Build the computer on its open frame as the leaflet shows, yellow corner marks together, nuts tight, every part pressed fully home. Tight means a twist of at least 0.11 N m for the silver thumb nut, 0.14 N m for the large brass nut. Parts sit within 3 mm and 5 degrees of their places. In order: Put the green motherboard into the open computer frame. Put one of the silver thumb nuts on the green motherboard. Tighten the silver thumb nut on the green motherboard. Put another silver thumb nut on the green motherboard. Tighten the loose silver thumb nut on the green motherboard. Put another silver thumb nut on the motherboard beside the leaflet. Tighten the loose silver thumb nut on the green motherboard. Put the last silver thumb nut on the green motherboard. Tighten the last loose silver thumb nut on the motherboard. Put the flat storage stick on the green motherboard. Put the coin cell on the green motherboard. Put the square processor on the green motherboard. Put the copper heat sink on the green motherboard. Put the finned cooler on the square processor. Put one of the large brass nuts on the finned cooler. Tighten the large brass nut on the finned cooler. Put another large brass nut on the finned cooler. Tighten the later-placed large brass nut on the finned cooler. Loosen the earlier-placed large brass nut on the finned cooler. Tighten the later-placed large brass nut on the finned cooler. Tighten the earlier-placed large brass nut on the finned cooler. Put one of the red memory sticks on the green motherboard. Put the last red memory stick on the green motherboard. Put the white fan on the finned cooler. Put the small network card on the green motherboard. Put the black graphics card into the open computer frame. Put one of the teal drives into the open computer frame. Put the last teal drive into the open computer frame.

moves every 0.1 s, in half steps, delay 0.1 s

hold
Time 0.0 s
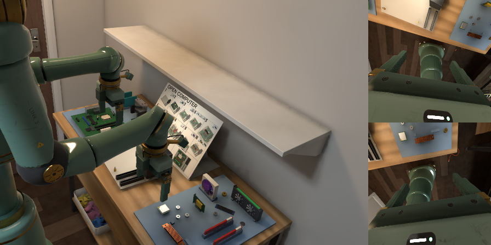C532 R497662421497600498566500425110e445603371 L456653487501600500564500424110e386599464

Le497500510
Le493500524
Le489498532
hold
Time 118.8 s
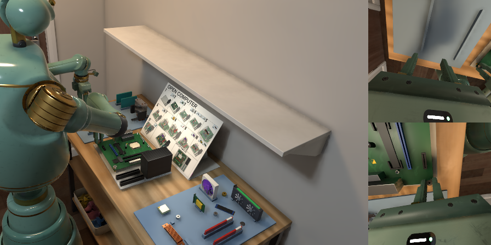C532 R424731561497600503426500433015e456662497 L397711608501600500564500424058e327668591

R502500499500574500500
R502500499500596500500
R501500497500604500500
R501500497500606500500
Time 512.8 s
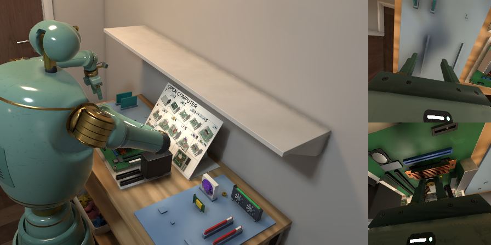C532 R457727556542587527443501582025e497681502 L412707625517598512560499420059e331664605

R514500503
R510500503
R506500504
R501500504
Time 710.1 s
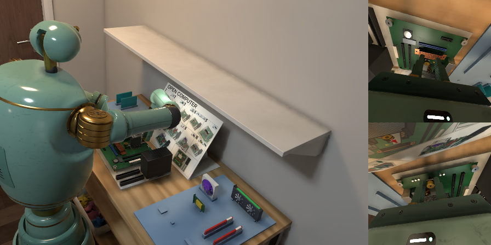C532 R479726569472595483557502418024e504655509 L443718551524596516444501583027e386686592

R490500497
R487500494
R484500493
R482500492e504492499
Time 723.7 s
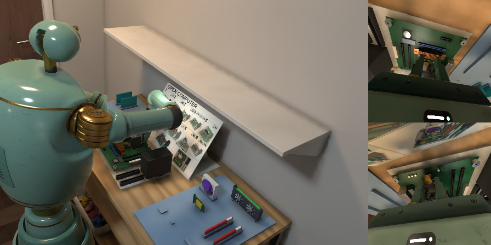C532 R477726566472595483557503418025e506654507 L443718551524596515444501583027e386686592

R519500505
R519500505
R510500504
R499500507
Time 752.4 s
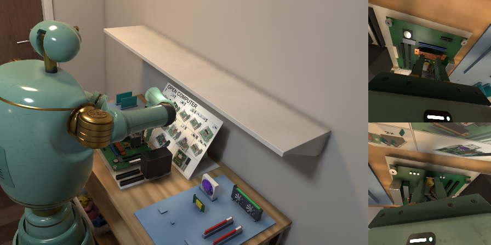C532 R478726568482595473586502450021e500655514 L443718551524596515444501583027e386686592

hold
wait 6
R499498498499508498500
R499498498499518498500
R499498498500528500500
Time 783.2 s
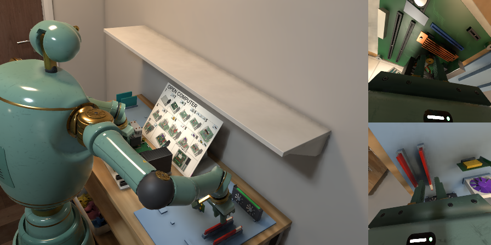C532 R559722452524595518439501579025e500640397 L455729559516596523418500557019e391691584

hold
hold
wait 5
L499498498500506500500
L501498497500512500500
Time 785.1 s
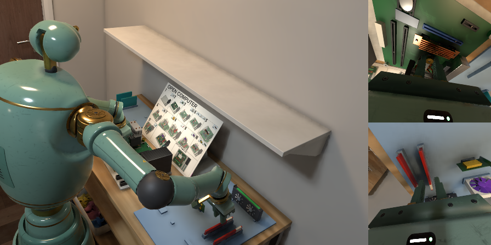C532 R559722452524595518439501579025e500640397 L456729559520596520431499572018e389691585

L500498500500512500500
L500498500499518498500e487508501
L500498500499522498500
L499498498500520500500
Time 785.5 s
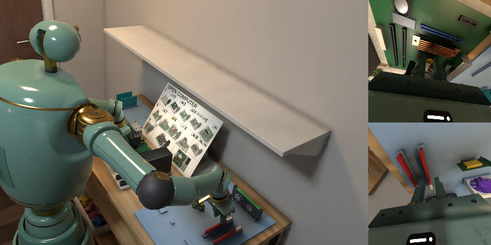C532 R559722452524595518439501579025e500640397 L456729559522596517439500579018e387692585

L499498498500516500500
L499498498500510500500
hold
hold
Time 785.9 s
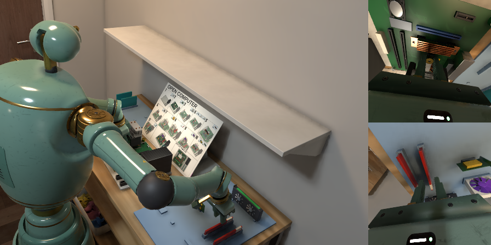C532 R559722452524595518439501579025e500641397 L456729559524596515446500584018e386692586

L500498500500508500500
L500498500500514500500
L500498500500520500500
L500498500500524500500
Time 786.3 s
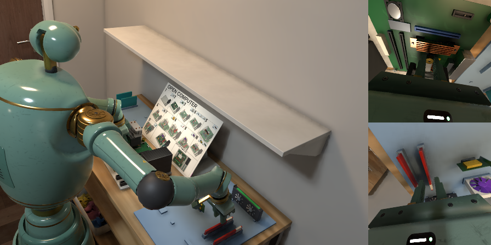C532 R559722452524595518439501579025e500641397 L457729560524596514451500587018e385692587

L500498500500522500500
L500498500500516500500
hold
L500498500500504500500
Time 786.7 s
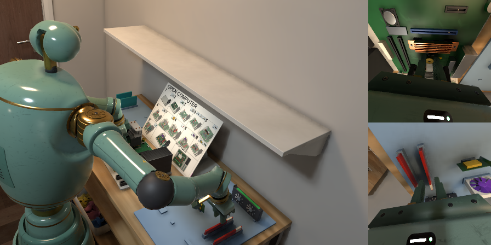C532 R559722452524595518439501579025e500641397 L457729560526596510463500593018e384692588

hold
hold
L500498500500508500500
L500498500500514500500
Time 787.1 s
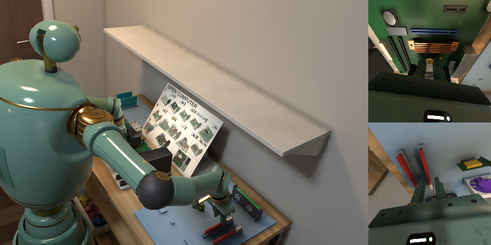C532 R559722452524595518439501579025e500641397 L457729560526596510464500593018e383692588

L500498500500520500500
L500498500500524500500
L498498501500522500500
L497498499502516499500
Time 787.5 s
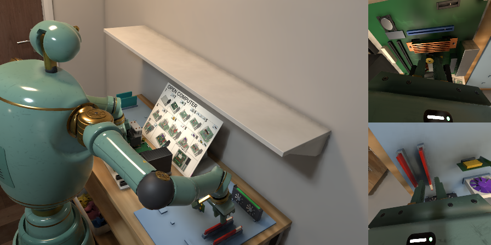C532 R559722452524595518439501579025e500641397 L458729560527596506478500598019e382691589

L498498501502508499500
L498498501500504500500
hold
hold
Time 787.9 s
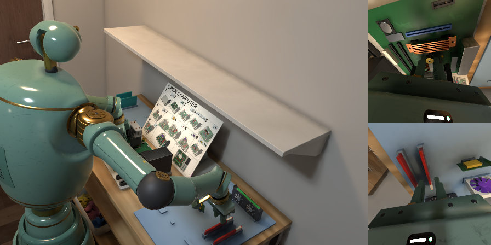C532 R559722452524595518439501579025e500641397 L458729560528596505484500599019e382691589

L498498501500500500515
L498498501500500500506
hold
L499500498
hold
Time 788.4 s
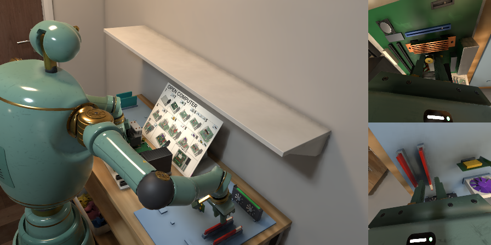C532 R559722452524595518439501579025e500640397 L458728560528596505483500599025e381691589

hold
hold
R500502500500498500503 L500498500500496500500
R500506500500498500497 L500496500500492500500
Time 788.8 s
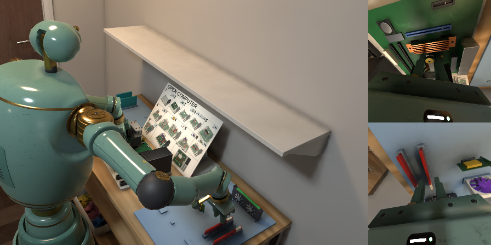C532 R559722452524595518439501579025e500641397 L458728560528596505483500599025e381691589

R501512497 L498496501500488500500e502504495
R500516496498500501496 L498494501500484500500
R499516498 L499494503500482500500
R502516499 L499494503500482500500
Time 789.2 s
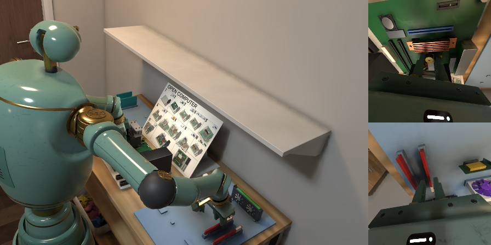C532 R559725452524596517438501579020e501641397 L457727560527596507473500596025e382691589

R502518499 L498494501500480500500
R501518497 L500492500500480500500
R501514497 L499490498500482500500
R500508500500500500503 L497486497502482499500
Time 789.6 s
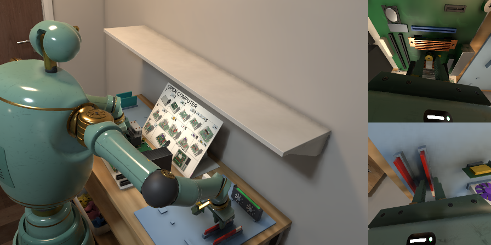C532 R560729452524596517438501579020e502641399 L457726560526596511459500591025e384691589

R500504500 L496484495500482500500
R499500498500500500494 L496486495500482500500
L497488497500486500500
L499490498501492502500
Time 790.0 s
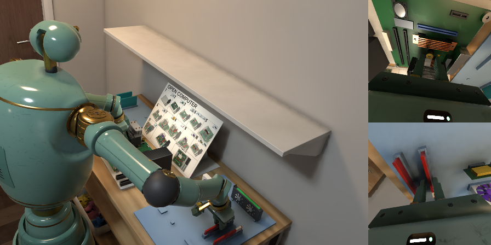C532 R560730452523596517438501579018e503641400 L456723559524596515447500585025e387689589

L499496498501496502500
R500500500 L499498498500498500500
hold
L498500501
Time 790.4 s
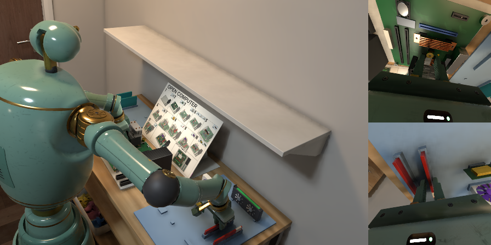C532 R560730452523596517438501579018e503641400 L456722559523596516445500583025e388688589

hold
hold
hold
R498500501500502500503 L484464498
R498500501500504500494 L467436498500498500504
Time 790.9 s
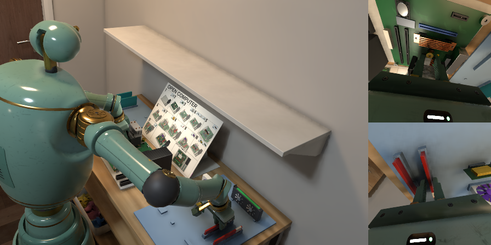C532 R560730452523596517438501579018e503641400 L455722559523596516445500583025e388688589

R497498499 L461446511499488503500e497454536
L461472526497476503497
R500500500500500500497 L463482532495470504500
R500500500500500500488 L463484532496468506500
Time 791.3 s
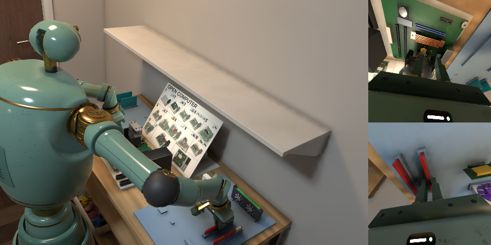C532 R559730452524596517439501580012e503641400 L448712561521596517437500578026e387679596

L465484531496470506500
L465482531496470506500
L463484532496470506500
L466486533495470504505
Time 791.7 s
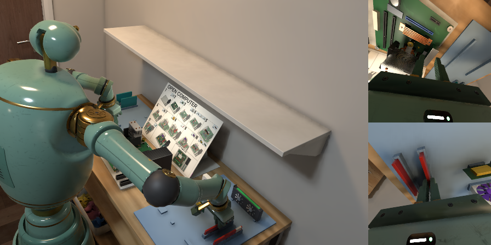C532 R559730452524596517439501580006e503641400 L439709568514597518421500561026e382670603

L473490530494466502500e474480517
L483494526496464501497
L486496525496464500500
L486496525494464500500
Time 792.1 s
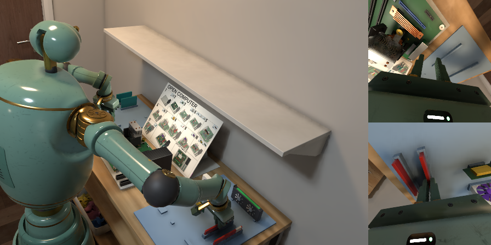C532 R559730452524596517439501580006e503641399 L433707573508598517408501539028e376665607

L486496525494464500500
L486498525496464500500
L487498522496464500500
L487496522494464500500e478494504
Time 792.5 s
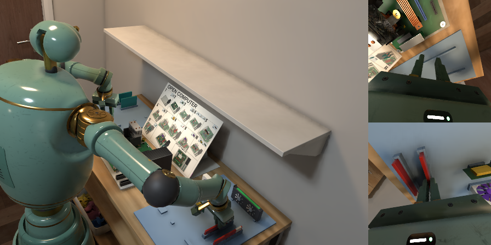C532 R559730452524596517439501579006e503641399 L429706578504599514401502512028e371661610

L488496524493464499500
L488498524495464498504
L485498523496466500500
L485496523496466500500
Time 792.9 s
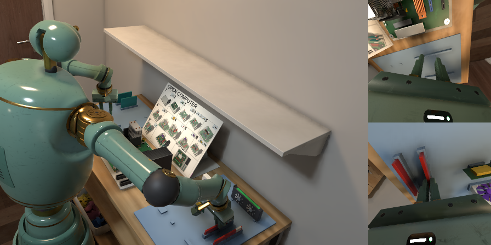C532 R559730452524596517439501579006e503641400 L427706582502599510401503484028e366660611

L486494525496464500497
L488494524494464500500
L489494522493464499500
L490496523495464498500
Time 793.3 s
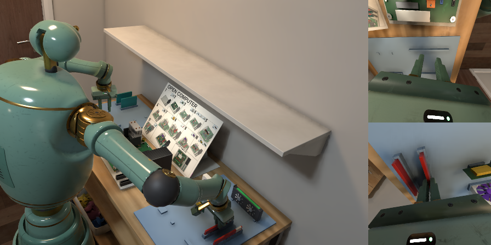C532 R559730452524596517439501579006e503641400 L424705587500600506409502458029e361657612

L488496524496464500500
L487496522494464500500
L489496522496464500500
L490496523495464498500
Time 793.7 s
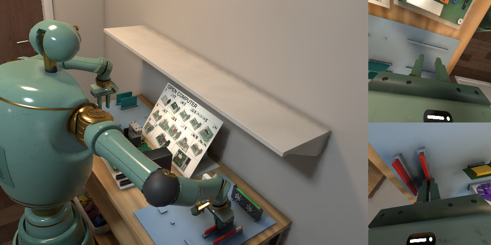C532 R559730452523596517439501579006e503641400 L422704591499600501424500435029e356654612

L490498523497466497500
L490500523499466496500
L490502523500468494500e475506497
L488504524500468494500
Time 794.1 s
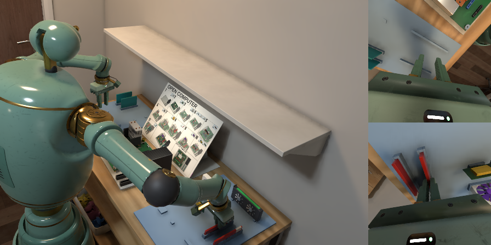C532 R559730452524596517439501579006e503641400 L421704595501600499444500417029e351653612

L488504524500468496500
L490502523500466496500
L491502525501466493500
L491504525501466493500
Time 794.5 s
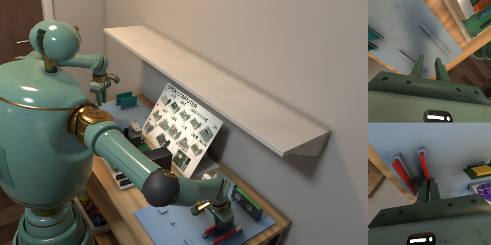C532 R559730452523596517439501579006e503641400 L419705601506600500467502406029e346654612

L490504523500468496500
L490502523500468496500
L490500523500466494500
L488500524500466494500
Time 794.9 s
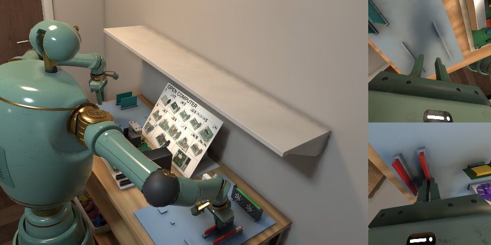C532 R559730452523596517439501579006e503641400 L418706606510599502492503400029e341653611

L488500524500468494500
L490502523500468494500
L490502523500468496500
L490500523500468496500
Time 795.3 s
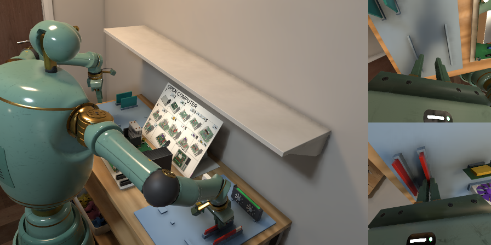C532 R559730452524596517439501579006e503641400 L417706612514599505518502402029e336653610

L491500525501466493500
L489502526501466493500
L487502527500468494500
L490504523500468494500
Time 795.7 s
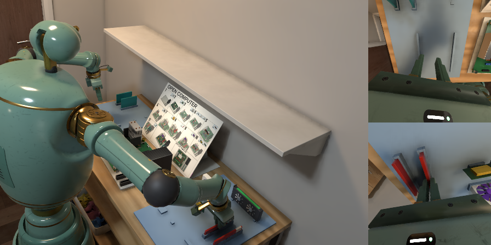C532 R559730452524596517439501579006e503641400 L415706618516598509543502410029e333652609

L492504518500474496500
L494502513499484498500
L497500508500492500500
hold
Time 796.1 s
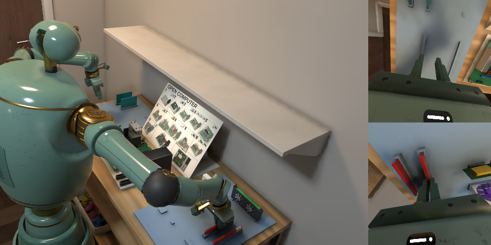C532 R559730452524596517439501579006e503641400 L414707622517598512559499419029e331652608

hold
R501472497 L501498497
R500446500
R487442516e483500483
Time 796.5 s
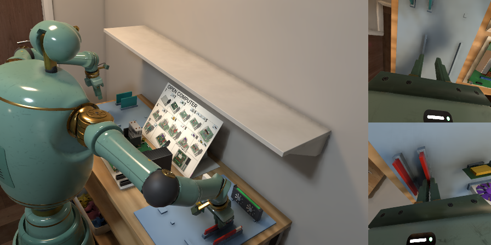C532 R559728452523596517439501580006e502641399 L414707623517598512560500420029e331652608

R472450533
R467452541502502499500
R466454544
R466454544
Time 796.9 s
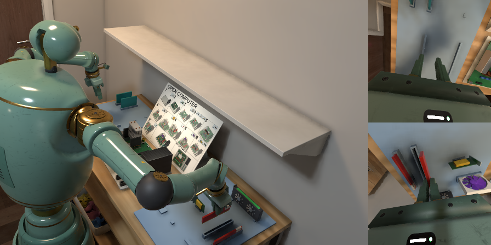C532 R555716457524596517440501580006e499640396 L414707623517598512560500420029e331652608

R466458544
R458472551500502500500
R449484561
R444488565
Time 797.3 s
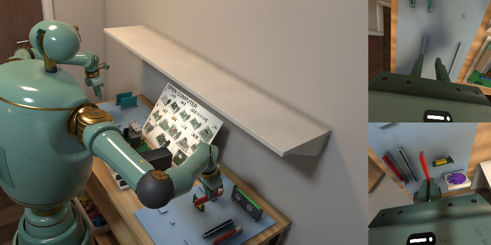C532 R546708468525595517441501581006e500639397 L414707622517598512560500420029e331652608

R443486563501500502500
R445484563
R445486563
R444486565500502500500
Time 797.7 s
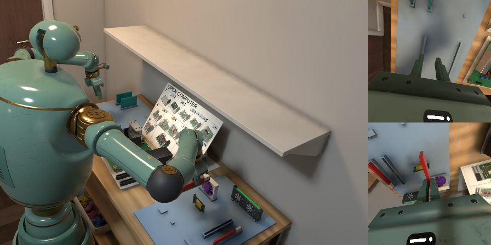C532 R534705482525595517441501581006e506640403 L414707623517598512560500420029e331652608

R444486565
R442486566
R442488566499500503500e546500572
R444488565
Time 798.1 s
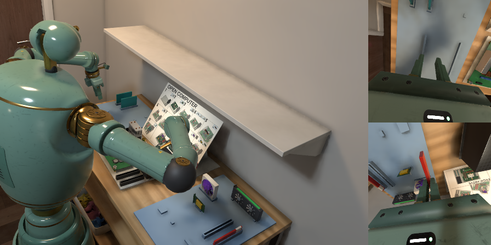C532 R522702496525595516442501582006e515641415 L414707623517598512560500420029e331652608

R444486565500502500500
R437492564
R435496565
R433498565
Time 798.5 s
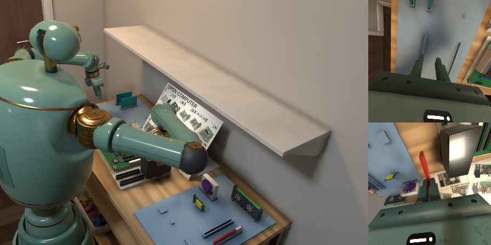C532 R509700510525596515443502582006e524641435 L414707623517598512560500420029e331652608

R433500563
R431500564
R431498564
R431496564
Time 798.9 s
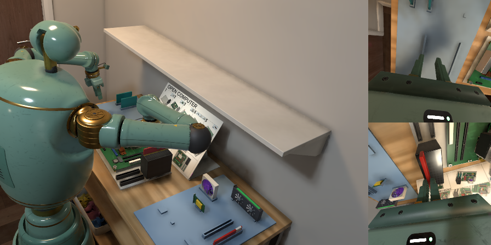C532 R494700525525596515443502582006e527640460 L414707623517598512560500420029e331652608

R434498561
R443518551
R455540539
R461550533
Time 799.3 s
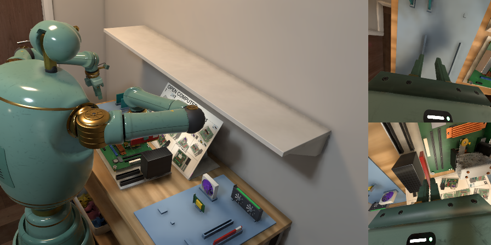C532 R480701538525596515443502582006e522638482 L414707623517598512560500420029e331652608

R462550530
R474546521
R489540511
R497524503
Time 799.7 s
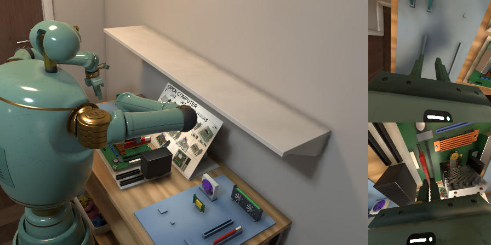C532 R472712544525596515443502582006e518646493 L414707623517598512560500420029e331652608

hold
hold
hold
hold
hold
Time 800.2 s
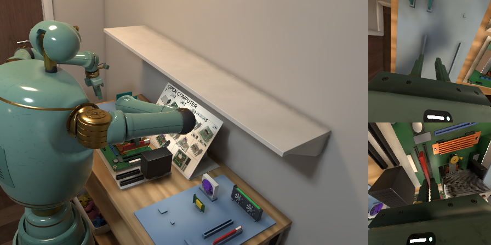C532 R472715545524596516443501582006e517648493 L414707623517598512560500420029e331652608

hold
hold
hold
R502498499
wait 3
R500506500
R500514500
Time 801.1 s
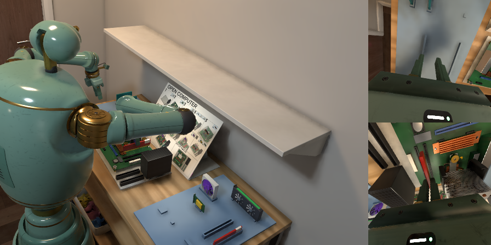C532 R472715545525596516443501582006e517648493 L414707623517598512560500420029e331652608

R499516503
R497516503
R494514502
R496514501
